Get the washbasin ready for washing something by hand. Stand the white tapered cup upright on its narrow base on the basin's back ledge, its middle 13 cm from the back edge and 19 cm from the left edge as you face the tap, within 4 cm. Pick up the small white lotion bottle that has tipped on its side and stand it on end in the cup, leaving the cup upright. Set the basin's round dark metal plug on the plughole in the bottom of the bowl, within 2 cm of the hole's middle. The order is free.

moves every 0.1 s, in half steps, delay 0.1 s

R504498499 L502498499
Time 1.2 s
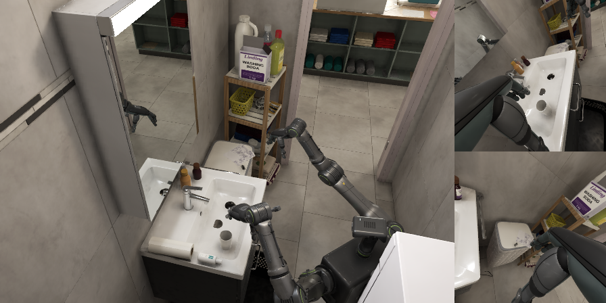C542 R563818608500600500450500587114t518487647i525624648m505625649r485625645l467623622e631825567 L512808472500600500550500413114t518513647i525376648m505376649r485375645l467377622e551806389

hold
Li501500500r500512501l500503502
Li502500500m501500500r500549492l502526508
Li503500500m502500500r502570465l507563495
Lm503500500r503558437l509572461
Lm502500500r503527449l506545446
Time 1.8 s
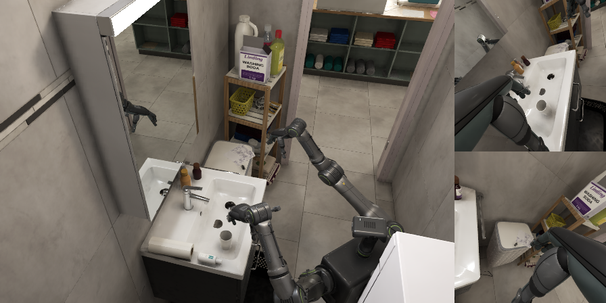C542 R563818608500600500450500587114t518487647i525624648m505625649r485625645l467623622e631825567 L512808472500600500550500413114t518513647i528376649m506376649r486439622l471427626e551806389

Ll501512458
Ll499498482
Lr500500497l500498495
R502498499 L504496499r500499495l501499497
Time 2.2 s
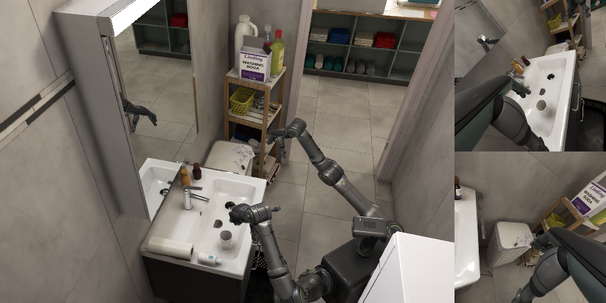C542 R563818608500600500450500587114t518487647i525624648m505625649r485625645l467623622e631825567 L512808472500600500550500413114t518513647i528376648m508376649r488453583l474454573e551806389

R502492499e499494498 L504490499l501500498e498494501
R502484499e499486498 L504484499e498486501
R502474499e498478499 L502474499e496476501
R504466499e498468499 L502466499e496468501
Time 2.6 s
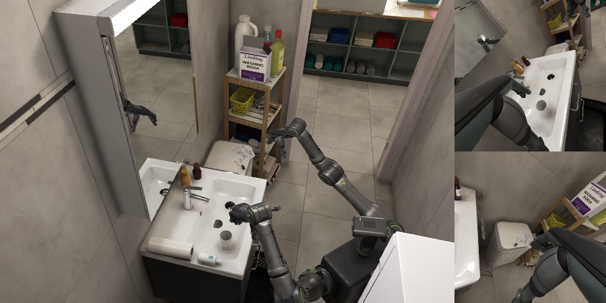C542 R563816608500600500450500587114t518487647i525624648m505625649r485625645l467623622e631823566 L513807472500600500550500413114t518513647i528376648m508376649r488452579l475453571e551804389

R504458499e498460499 L502458499e496460501
R504450499e499452498 L502450499e498452501
R504442499e500440494 L504440499e501444504
R502434499e502428486 L504432501e504436507
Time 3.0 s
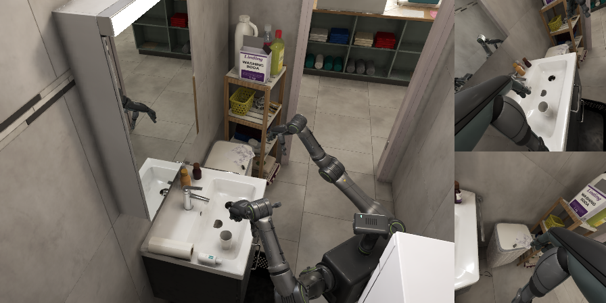C542 R563810608500600500450500587114t518487647i525624648m505625649r485625645l467623622e631816566 L512800472500600500550500413114t518513647i528376648m508376649r488452579l475453571e551797389

R502428499e505420483 L504428501e506432510
R504430499e502424486 L502430499e502434507
R504436499e499436496 L502436499e497440503
R502438499e499440498 L502438499e498442501
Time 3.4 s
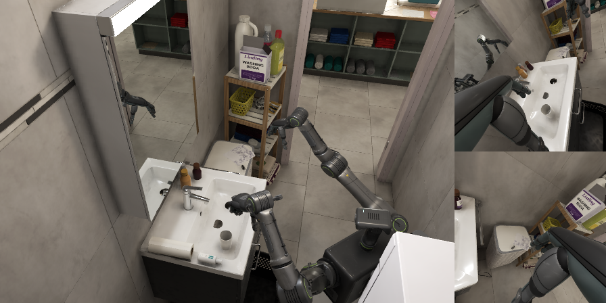C542 R563799608500600500450501587114t518487647i525624648m505625649r485625645l467623622e632804565 L513789472500600500549500413114t518513647i528376648m508376649r488452579l475453571e552787389

R502440499e498442499 L502440499e496442501
R503440497e499442498 L502438499e498442501
R505438497e499440496 L502438499e497442503
R504442499e498444499 L502440499e498444501
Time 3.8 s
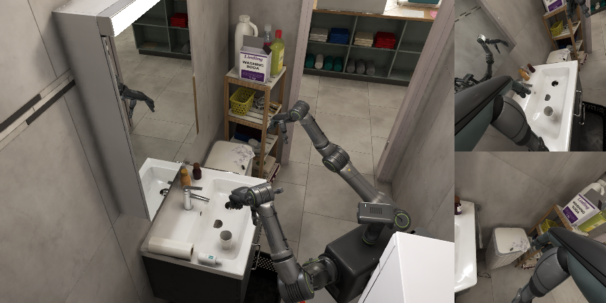C542 R563789608500600500450500587114t518487647i525624648m505625649r485625645l467623622e632795565 L512780472500600500550500413114t518513647i528376648m508376649r488452579l475453571e552777389

R504440499e499440498 L504440501e497442503
R504440499e499438496 L504440499e498442501
R504440499e499440496 L504440499e498442501
R504442499e498444499 L504442499e496444501
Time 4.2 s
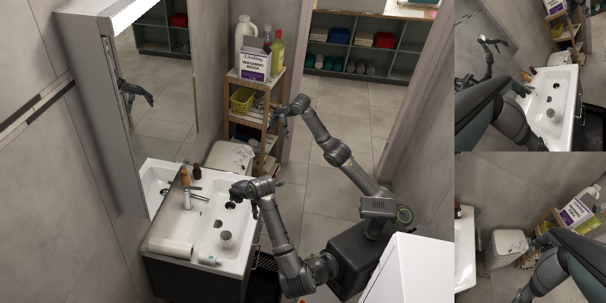C542 R563780608500600500450500587114t518487647i525624648m505625649r485625645l467623622e632785565 L512770472500600500550500413114t518513647i528376648m508376649r488452579l475453571e552768390

R504440499e499442498 L502440499e498442501
R504442499e499442498 L502440499e496442501
R503438497e500436494 L502438499e499440504
R503440497e499440496 L504440499e497442503
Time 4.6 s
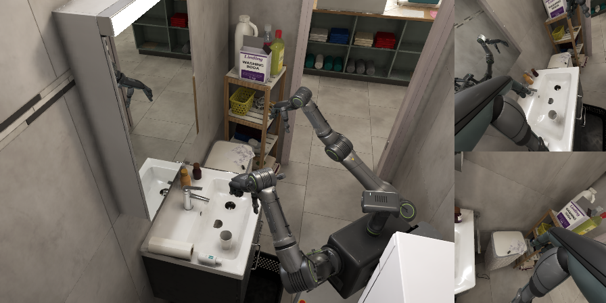C542 R563771608500600500450500587114t518487647i525624648m505625649r485625645l467623622e632776565 L512761472500600500550500413114t518513647i528376648m508376649r488452579l475453571e552759389

R505442497e499442498 L504440499e498442501
R504444499e498446499 L504442499e496444501
R504442499e499442498 L502440499e498444501
R504442499e499442498 L502442499e496444501
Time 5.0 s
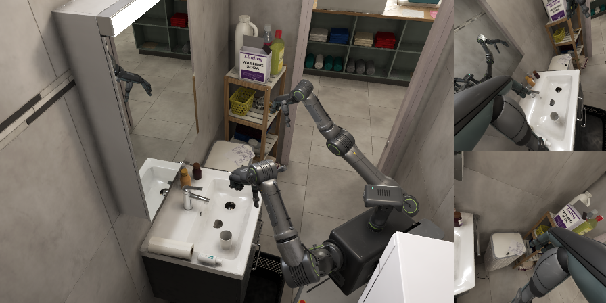C542 R563762608500600500450500587114t518487647i525624648m505625649r485625645l467623622e632767565 L512752472500600500550500413114t518513647i528376648m508376649r488452579l475453571e552750389

R505440497e499440496 L502440499e497442503
R505442497e498444499 L504442499e496444501
R504442499e498442499 L504440499e496442501
R504438499e499438496 L504438499e497440503
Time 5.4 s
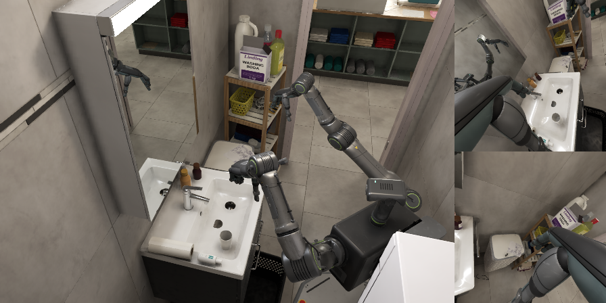C542 R563753608500600500450500587114t518487647i525624648m505625649r485625645l467623622e632758565 L512743472500600500550500413114t518513647i528376648m508376649r488452579l475453571e552741389

R504438499e499436496 L504438499e497440503
R505440497e499440498 L504438499e497442503
R505440497e499440496 L504438499e497442503
R504440499e499440496 L502438499e497442503
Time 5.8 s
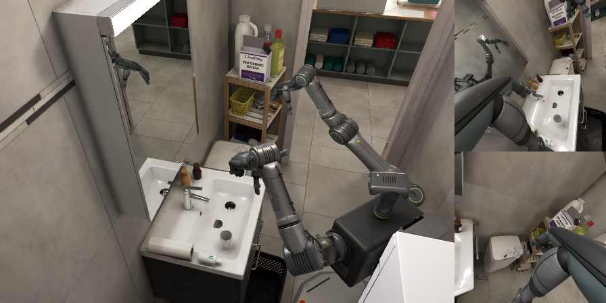C542 R563743608500600500450500587114t518487647i525624648m505625649r485625645l467623622e632749565 L512734472500600500550500413114t518513647i528376648m508376649r488452579l475453571e552731389

R504440499e499440496 L502440499e497442503
R504440499e499438496 L502440499e497442503
R505442497e499442498 L504442499e496444501
R505442497e499442498 L504440499e498444501
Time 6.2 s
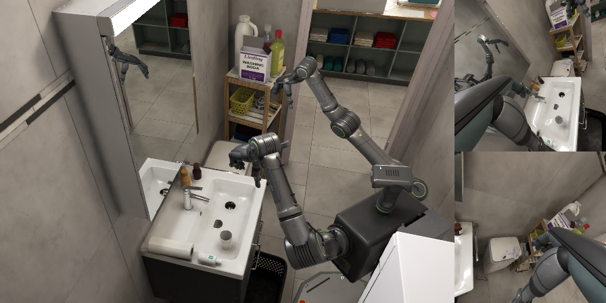C542 R563734608500600500450500587114t518487647i525624648m505625649r485625645l467623622e632739565 L512724472500600500550500413114t518513647i528376648m508376649r488452579l475453571e552722389

R505442497e498444499 L504442499e496444501
R504446499e497450503 L504444499e492446500
R504452499e495460511 L504452499e487450496
R504460499e495468509 L504460499e488460497
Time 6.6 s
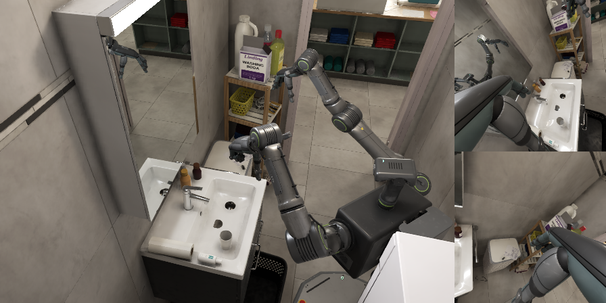C542 R563725608500600500450500587114t518487647i525624648m505625649r485625645l467623622e631731566 L512715472500600500550500413114t518513647i528376648m508376649r488452579l475453571e551713389

R504470499e496474505 L504468499e490470497
R504480499e498480499 L504476499e496480501
hold
hold
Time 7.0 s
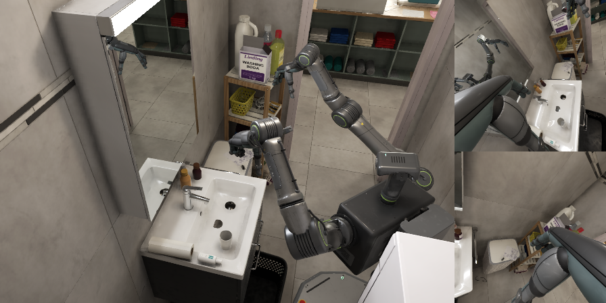C542 R562721608500600500451500587114t518487647i525624648m505625649r485625645l467623622e631728567 L512711472500600500549500413114t518513647i528376648m508376649r488452579l475453571e551709388

hold
hold
hold
R505494497
R505488497e499488496 L504490499e497492503
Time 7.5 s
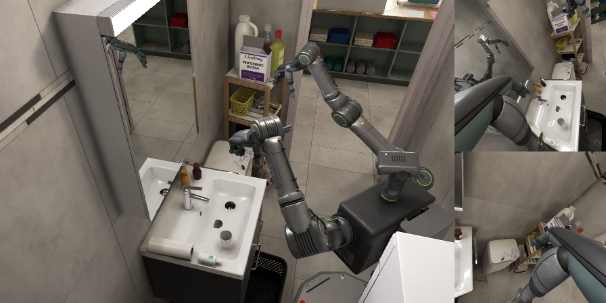C542 R562720608500600500450500587114t518487647i525624648m505625649r485625645l467623622e631728567 L512711472500600500550500413114t518513647i528376648m508376649r488452579l475453571e551709388

R505480497e499480496 L504480499e497482503
R507470498e499470498 L505468497e497472503
R506460500e499460498 L505458497e495462503
R506450500e499448496 L504448499e497452503
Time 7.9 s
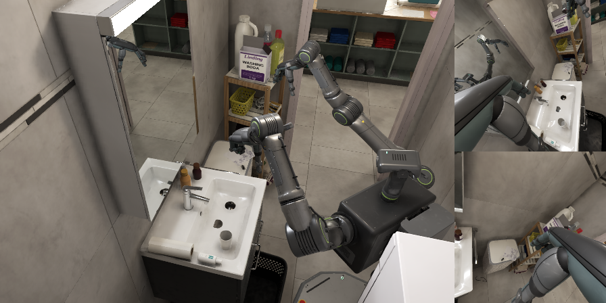C542 R563716608500600500450500587114t518487647i525624648m505625649r485625645l467623622e631724567 L512707472500600500550500413114t518513647i528376648m508376649r488452579l475453571e551705388

R504438499e501434490 L504438499e500442506
R505430497e503420482 L504430499e506434510
R505432497e502424484 L504432499e502436509
R505434497e501428488 L504434499e500438506
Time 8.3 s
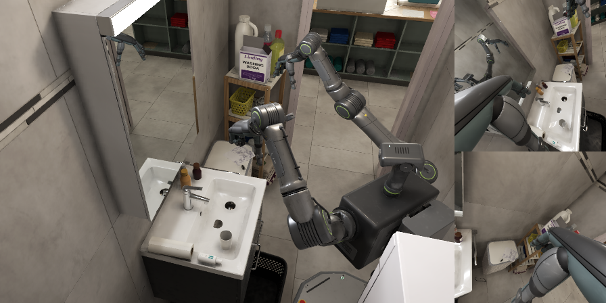C542 R563706608500600500450500587114t518487647i525624648m505625649r485625645l467623622e632713565 L512697472500600500550500413114t518513647i528376648m508376649r488452579l475453571e552695389

R505436497e500432492 L502436499e498438506
R504440499e499440498 L502440499e495442503
R504442499e499442498 L502440499e495442503
R504442499e499442498 L504440499e497442503
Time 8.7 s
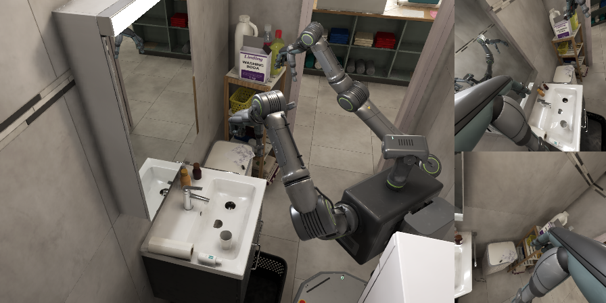C542 R562697608500600500450500587114t518487647i525624648m505625649r485625645l467623622e632703565 L512687472500600500550500413114t518513647i528376648m508376649r488452579l475453571e552686389

R505440497e500436494 L504438499e499440504
R505440497e499440496 L505440497e497442503
R507440498e499438496 L505438497e497442503
R507442498e499442498 L505440497e495444503
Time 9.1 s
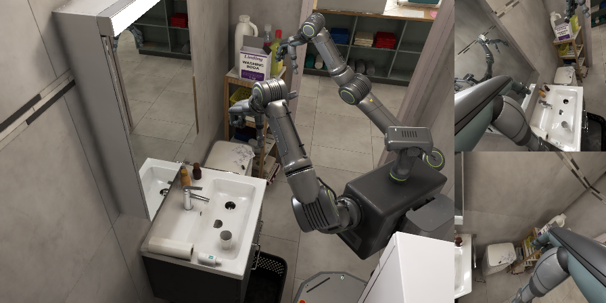C542 R562687608500600500450500587114t518487647i525624648m505625649r485625645l467623622e632694565 L512678472500600500550500413114t518513647i528376648m508376649r488452579l475453571e552677389

R505444497e499444498 L504442499e495444503
R504442499e499440496 L504442499e497442503
R504440499e500436494 L504440499e497442503
R507442498e499440498 L504440499e495442503
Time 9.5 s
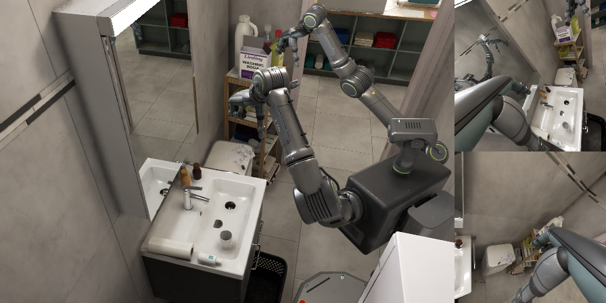C542 R562678608500600500450500587114t518487647i525624648m505625649r485625645l467623622e632685565 L512669472500600500550500413114t518513647i528376648m508376649r488452579l475453571e552667389

R507440498e499442498 L504440499e497442503
R507442498e499442498 L504440499e495442503
R505442497e499440496 L504440499e495442503
R505440497e500436494 L504438499e497442503
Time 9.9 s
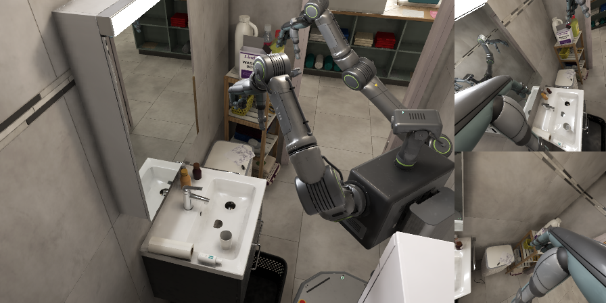C542 R562669608500600500450500587114t518487647i525624648m505625649r485625645l467623622e632676565 L512659472500600500550500413114t518513647i528376648m508376649r488452579l475453571e552658389

R505440497e500436494 L504438499e497440503
R507440498e499438496 L505438497e497442503
R507442498e499442498 L505442497e495444503
R507444498e499444498 L505444497e495446503
